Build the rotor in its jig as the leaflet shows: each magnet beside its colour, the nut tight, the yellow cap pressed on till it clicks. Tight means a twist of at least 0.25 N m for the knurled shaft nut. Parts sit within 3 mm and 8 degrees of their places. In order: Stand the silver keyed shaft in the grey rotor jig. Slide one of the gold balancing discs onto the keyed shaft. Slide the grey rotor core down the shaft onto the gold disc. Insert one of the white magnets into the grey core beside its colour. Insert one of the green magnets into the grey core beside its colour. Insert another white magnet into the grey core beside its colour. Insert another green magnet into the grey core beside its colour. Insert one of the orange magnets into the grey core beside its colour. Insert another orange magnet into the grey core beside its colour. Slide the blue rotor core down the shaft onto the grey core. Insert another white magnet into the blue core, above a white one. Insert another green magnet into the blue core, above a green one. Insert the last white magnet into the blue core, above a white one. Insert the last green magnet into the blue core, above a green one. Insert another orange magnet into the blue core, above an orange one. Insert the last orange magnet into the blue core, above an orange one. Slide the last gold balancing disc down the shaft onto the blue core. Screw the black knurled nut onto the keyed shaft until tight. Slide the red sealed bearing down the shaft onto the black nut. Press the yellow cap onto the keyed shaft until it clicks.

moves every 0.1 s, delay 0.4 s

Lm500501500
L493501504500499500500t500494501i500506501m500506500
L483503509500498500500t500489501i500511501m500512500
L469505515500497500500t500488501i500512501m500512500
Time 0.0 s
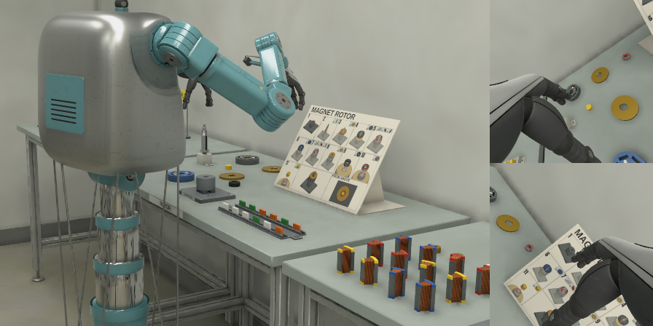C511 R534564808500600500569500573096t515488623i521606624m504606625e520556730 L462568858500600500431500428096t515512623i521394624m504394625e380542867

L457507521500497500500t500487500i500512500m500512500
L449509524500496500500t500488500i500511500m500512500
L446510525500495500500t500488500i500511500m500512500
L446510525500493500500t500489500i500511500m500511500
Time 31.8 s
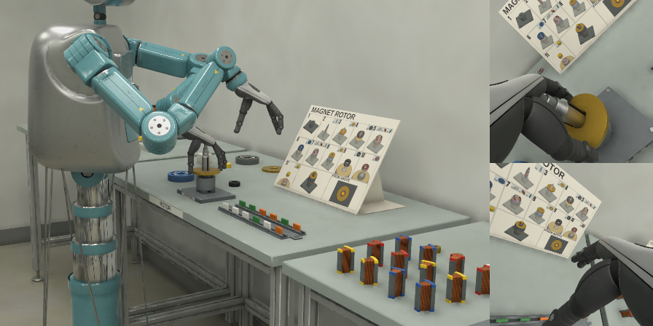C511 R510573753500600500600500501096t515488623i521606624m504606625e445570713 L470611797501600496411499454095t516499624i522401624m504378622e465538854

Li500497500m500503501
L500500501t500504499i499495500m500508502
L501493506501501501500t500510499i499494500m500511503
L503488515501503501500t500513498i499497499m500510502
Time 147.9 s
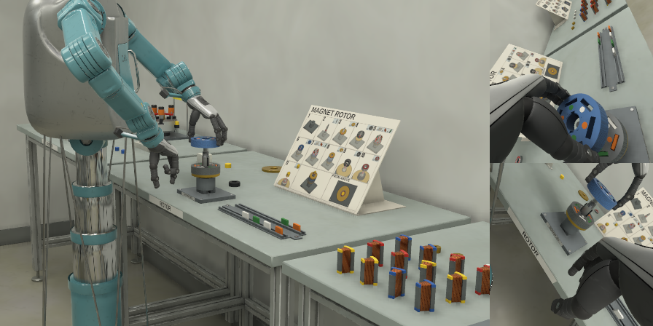C511 R445609744500600500563500578029t515516624i515577625m506544574e408519671 L471589796500600501411500546085t516503624i521404625m503404626e439550880

L500507500
L500507500
L500506500500498500500
L499506500500496500500
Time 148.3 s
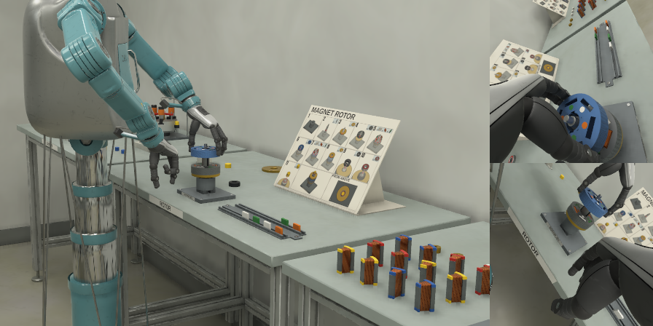C511 R445609744500600500563500578029t515516624i515577625m506544574e408519671 L471597796500600501411499546085t516503624i521404625m503404626e436552880

L499506500500496500500
L500506500
L500503500500499500500
hold
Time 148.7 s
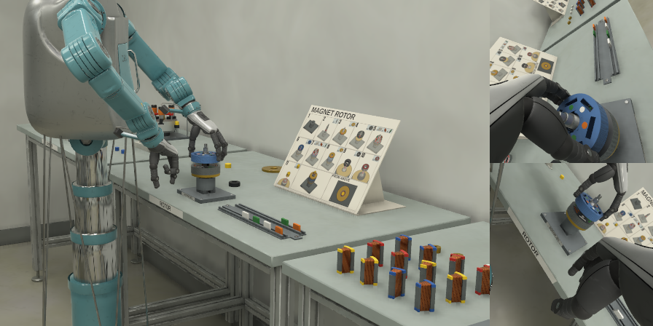C511 R445609744500600500563500578029t515516624i515577625m506544574e408519671 L471601796500600501411499545085t516503624i521404625m503404626e435553879

hold
R508501498500509500500 L500501500t501469500i499522501m500512500
R518503495500518500500 Lt500490501i500507501m500504500
R528505492500527500500 Lt500501500i500499500m500499500
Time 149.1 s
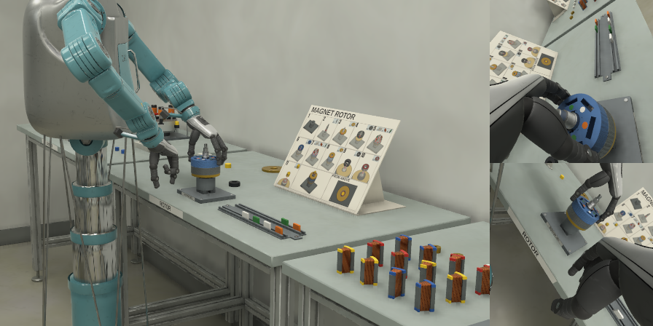C511 R445609744500600500563500578029t515516624i515577625m506544574e408519671 L471604796500600501409499542085t515503624i521404625m503404626e433555878

R535505489500533500500e506515507 Lt500501500i500499500m500499500
R538505489500537499500e509518510 Lt500501500i500498500m500498500e503498500
R540505488500538499500 L500498500t500501500i500498500m500498500
R539506488500538500500 L500488502t500503500i500497501m500494500
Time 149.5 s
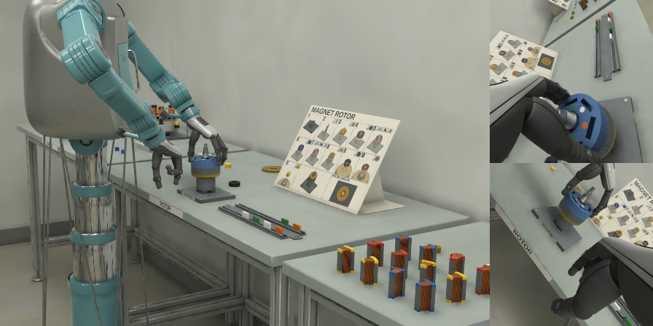C511 R448610743500600500572500569029t515516624i515577625m506544574e408520671 L471604796500600501409500542086t515504624i521403625m503403626e433555878

R539506488499538500500 L499479507500499500500t500506499i500493499m500493500
R539505489499538500500 L497480528500498500500
R539505489499537500500e522522525 L494488550500497500500i500497499m501497499e489488546
R539505489499537499500e524521528 L492492563500496500500e481484557
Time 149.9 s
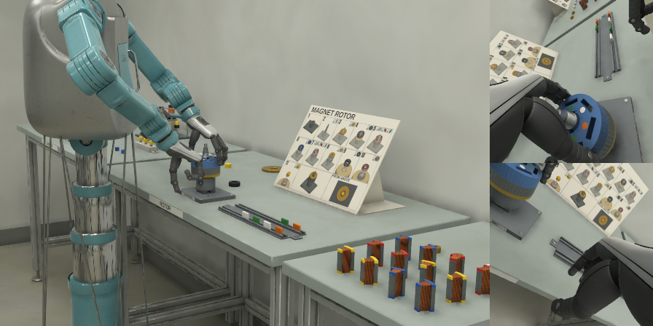C511 R464612738500600501597500525029t515516624i515577625m506544574e411528675 L471604796500600501409500542092t515507624i522400625m503401626e434554879

R540504489499538499500e525520532 L491493566500495500500e475480558
R539505489499538500500e526519536 L490495566500494501500e470475556
R538505489500536500500e527515538 L490497566500494501500e467469554
R530505492500529500500 L491499566
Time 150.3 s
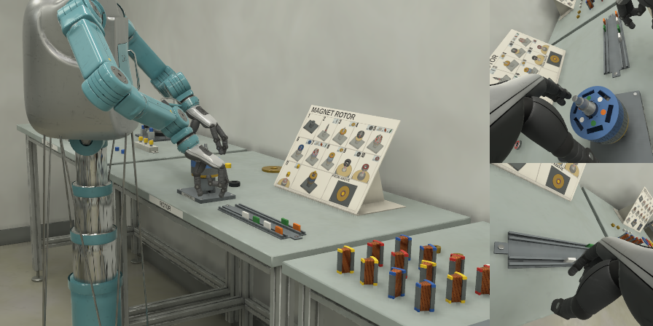C511 R480615733499600501596501471029t515516624i515577625m506544574e419537684 L470596807500600500408500539096t515512623i522394624m503394626e432551889

R521505495499521500500 L491501563
R511503497499511500500 L493501553500501500500
L494501539500502500500
L497501521
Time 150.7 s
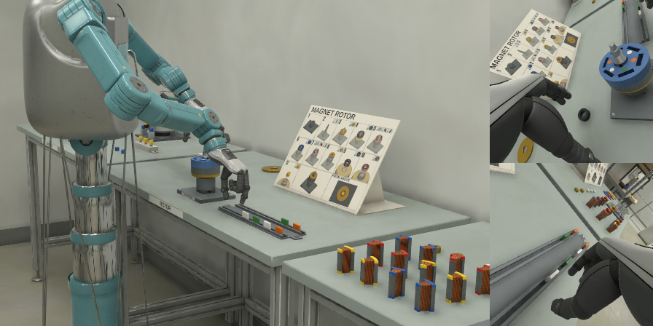C511 R496617728500600501567501425029t515516624i515577625m506544574e429545698 L467594835500600500405500532096t515513623i522394624m504394625e420541913

hold
hold
hold
R500500500
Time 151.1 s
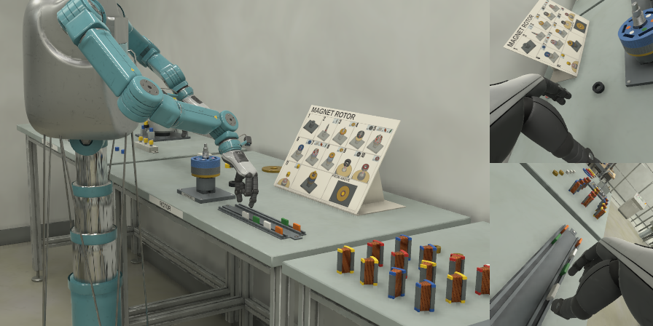C511 R502618727500600500550500414029t515516624i515577625m506544574e434547706 L464594857500600500405500533096t515513623i522394624m504394625e407526928

hold
hold
hold
hold
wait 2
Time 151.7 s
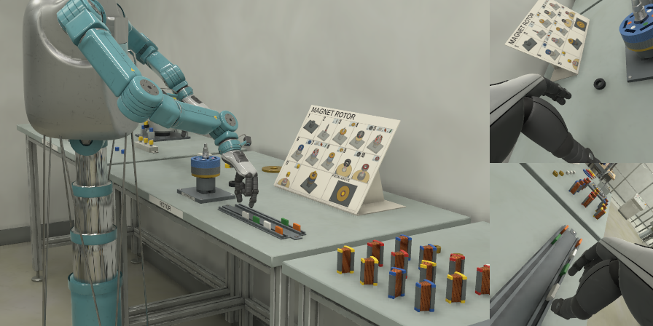C511 R502618726500600500551500414029t515516624i515577625m506544574e434547706 L463594859500600500406500533096t515513623i522394624m504394625e406524929

hold
R500509500t500504500i500497500
R500517500500499500500t500505500i500496500
R500519500t500505500i500496500
R500515500t500505500i500496500
R500509500t500504500i500496500
Rt500504500i500496500
Rt500504500i500496500
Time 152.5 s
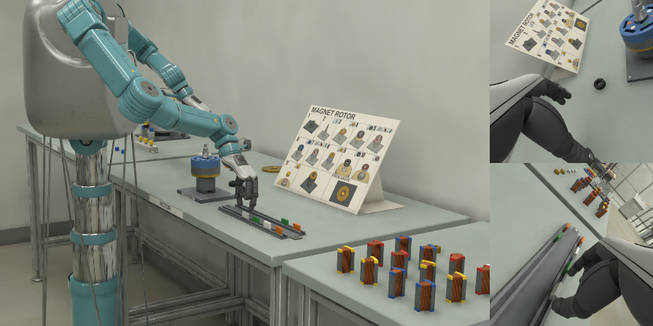C511 R502622726500600500551500414025t515519624i515575625m506544574e434548707 L463594859500600500406500533096t515513623i522394624m504394625e406524929

Rt500504500i500496500
Rt500504500i500496500
Rt500505500i500496500
Rt500502500i500496500
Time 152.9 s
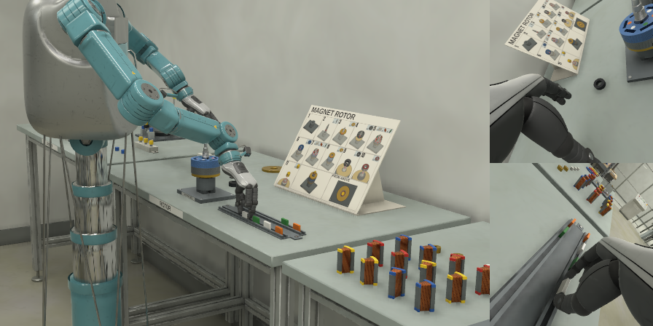C511 R502626727500600500552500414018t515524624i515570625m507544574e434549709 L463594859500600500406500533096t515513623i522394624m504394625e406524929

R500499500t500503499i500497499
R500493500t500508498i501493498m500500497
R499486503t501512497i502490497
R497480515500498500500m500500497
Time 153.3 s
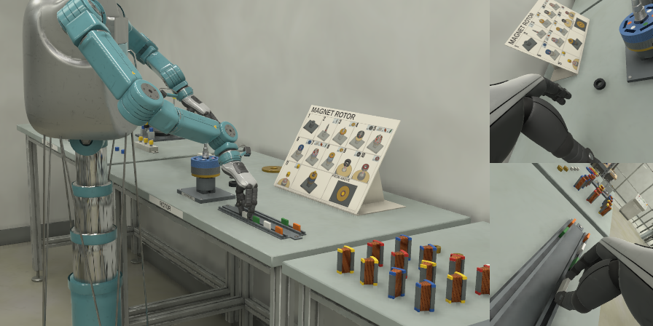C511 R502626727500600500552500414012t515528625i515566625m507544574e434549709 L463594859500600500406500533096t515513623i522394624m504394625e406524929

R493477529500495500500t501512497i501489497m500500497e504496500
R491474543500493500500m500500497e507498506
R490473551500491500500m500500497e509500513
R489473556500490500500m500500497e511502519
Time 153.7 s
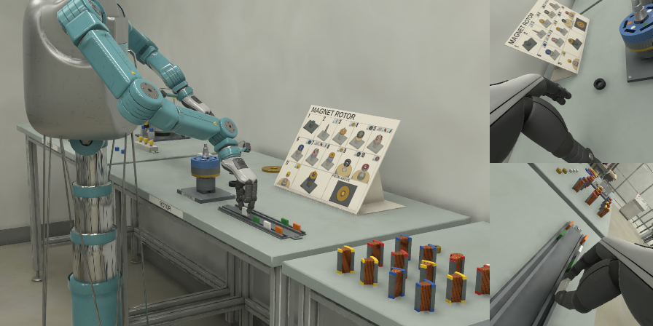C511 R502622728500600500552500414010t515529624i516565625m507544571e434549708 L463594859500600500406500533096t515513623i522394624m504394625e406524929

R490473557500489500500e512501524
R490476558500489501500m500500497e513501528
R490476558500488501500e513500531
R488478558500487501500m500500497e513499532
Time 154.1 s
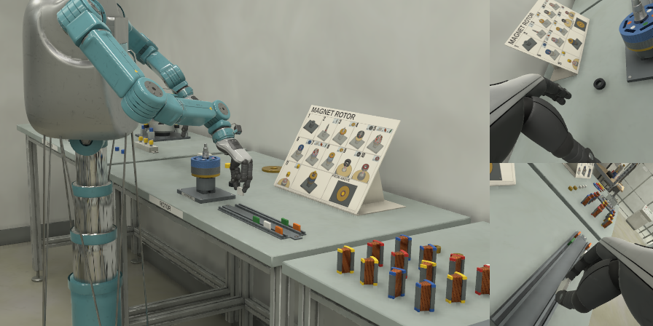C511 R498611746501600500561500421010t515529624i515565625m507544568e436548710 L463594859500600500406500533096t515513623i522394624m504394625e406524929

R487479559500485500500e512498533
R484482558500483500500e509498532
R480484556500481500500e507498530
R472489550500479500500e503500523
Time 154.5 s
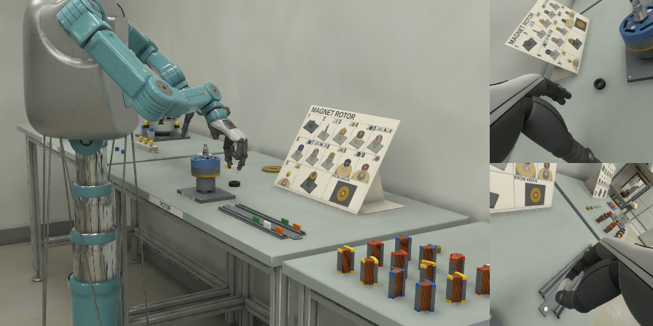C511 R494600771500600500574500432010t515529624i515565625m507544565e441548721 L463594859500600500406500533096t515513623i522394624m504394625e406524929

R466495541500479500500e499502515
R468502526501483501500
R476507512501488501500m500501499
R487506503
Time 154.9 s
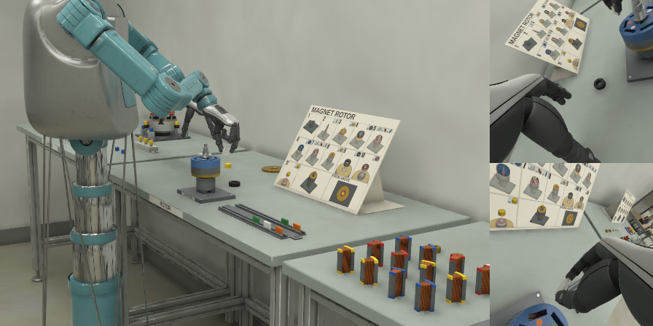C511 R485593797500600499590499457010t515529624i515565625m507544563e446548737 L463595859500600500406500533096t515513623i522394624m504394625e406525929

R496503500500498500500
hold
R500500500
hold
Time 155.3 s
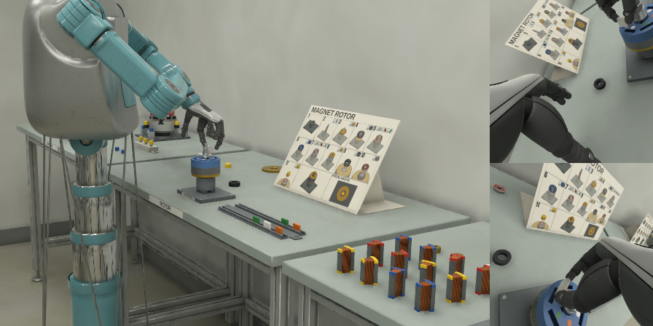C511 R474594804500600500597500474011t515529624i515565625m507545562e444549738 L463594859500600500406500533096t515513623i522394624m504394625e406524929

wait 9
R499505501499499501500
R497509501498499501500
R497510501
R499509500
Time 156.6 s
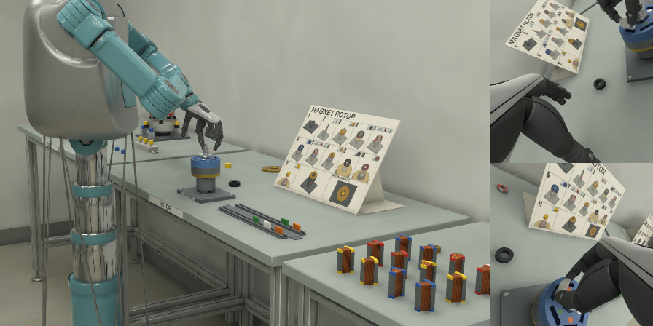C511 R474594804500600500597500475011t515529624i515565625m507545562e444549738 L463594859500600500406500533096t515513623i522394624m504394625e406524929

R500506500
hold
hold
hold
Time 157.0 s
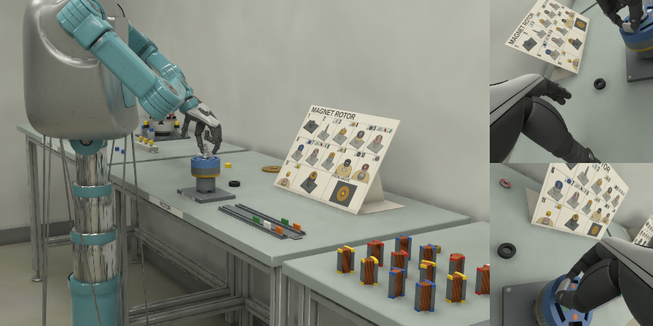C511 R473598805499600498597500476011t515529624i515565625m507545562e443550738 L463594859500600500406500533096t515513623i522394624m504394625e406524929

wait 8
Rt500508498i501492498
R500501500t500502500i500498500
Rt500499500i500501500
Rt500499500i500501500
Rt500498500i500502500
R500500500t500498500i500502500
R500499500t500492500i500507500m500499502
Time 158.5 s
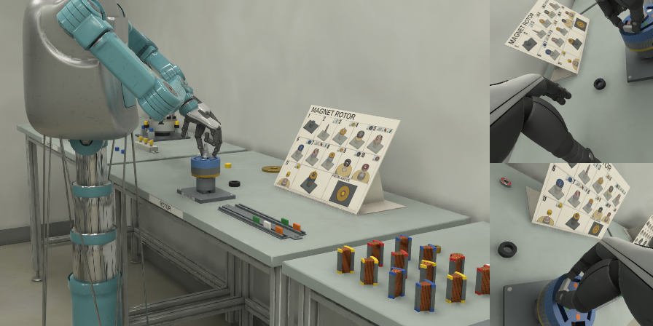C511 R473599805499600498597500476012t515529625i515566625m507545562e442551738 L463594859500600500406500533096t515513623i522394624m504394625e406524929

R500496500t500488500i500512500m500499506
R501486500t500491500i500508500
R502475497500501500500m500500506
R507466486500504500500m499500506e511488491
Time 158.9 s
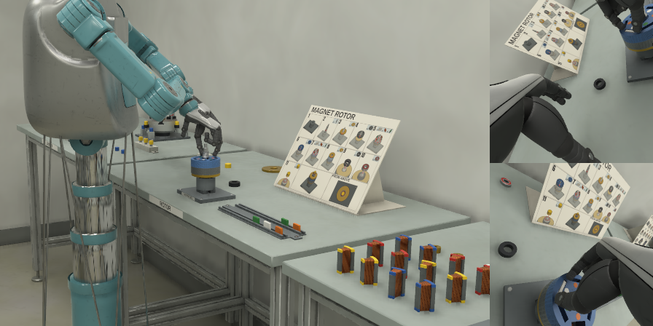C511 R473599805499600498597500476015t515526625i515568625m507545562e442551738 L463594859500600500406500533096t515513623i522394624m504394625e406524929

R512464472500508500500m499500505e511486482
R518477458500512500500m500500504e505490472
R522495449500515500500m500500502e498495465
R524509445500515500500
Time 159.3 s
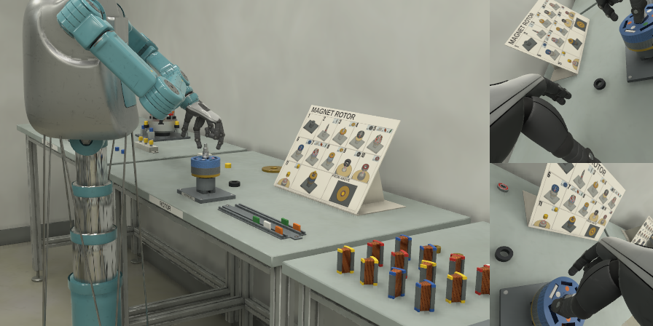C511 R475590802499600498596500473029t515516625i515578625m507544570e445548737 L463594859500600500406500533096t515513623i522394624m504394625e406524929

R524517445500514500500
R522522446500513500500
R521524447500513500500e488498469
R521525447500512499500e489497472
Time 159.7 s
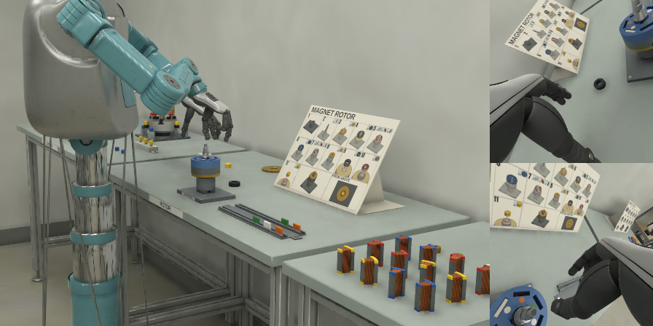C511 R482584785499600499591500458029t515516625i515578625m506544574e446545727 L463594859500600500406500533096t515513623i522394624m504394625e406524929

R521526448500512499500e489497476
R520526448500512499500e489497481
R520526448500512499500
R520526447500512499500
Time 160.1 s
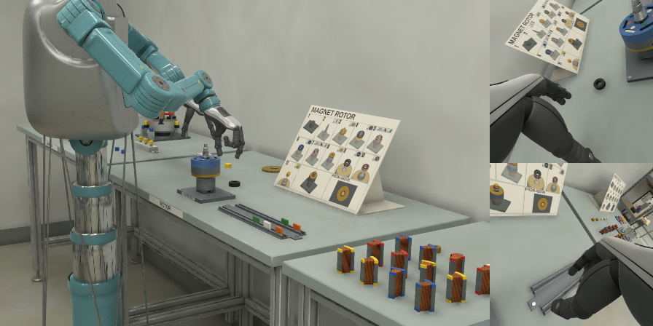C511 R491594763499600500581501441029t515516625i515578625m506544574e441545713 L463594859500600500406500533096t515513623i522394624m504394625e406524929

R520526448500513500500
R519525449500513500500
R517523452500512499500
R513520462500510499500e502499501
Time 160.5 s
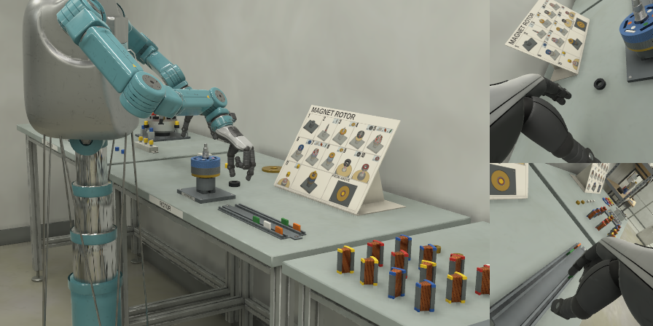C511 R499605740499600500569500428029t515516625i515578625m506544574e436544704 L463594859500600500406500533096t515513623i522394624m504394625e406524929

R509515475500507499500
R505508488
hold
hold
